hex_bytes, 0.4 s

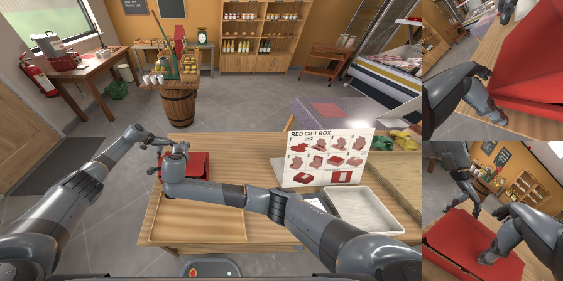R -143 536 404, -1 96 29, -6 -29 96, 96, tips 17 -10 121, 29 106 123, 6 107 125, -18 107 121. L -244 638 507, 12 98 -17, -81 0 -58, 96, tips 17 13 122, 29 -106 123, 6 -107 124, -18 -107 121. Base. Head 0 46. Camera 1521, 0 72 70, 100 0 0

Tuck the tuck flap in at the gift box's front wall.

7EF8638B0800800800000800800800800800800800800800800800800800800800800800800000800800800800800800800800800800800800800800800800800
